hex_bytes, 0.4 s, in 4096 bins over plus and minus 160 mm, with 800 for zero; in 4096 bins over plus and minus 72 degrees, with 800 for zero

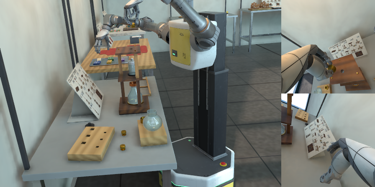R -303 412 2056, 0 100 0, -65 0 -76, 89, tips 10 -1 133, 26 104 135, 7 104 135, -11 44 71. L -61 187 1688, 2 100 0, 95 -1 32, 15, tips 16 -34 134, 26 -66 136, 7 -64 135, -12 -47 60. Base. Camera 727, -3 35 94, 100 7 0

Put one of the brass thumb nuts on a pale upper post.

7FD80780380080080024A800800800800800800800800800800800800933494A7F8037FE5CAFFB800800800800800800800800800800800800800800800
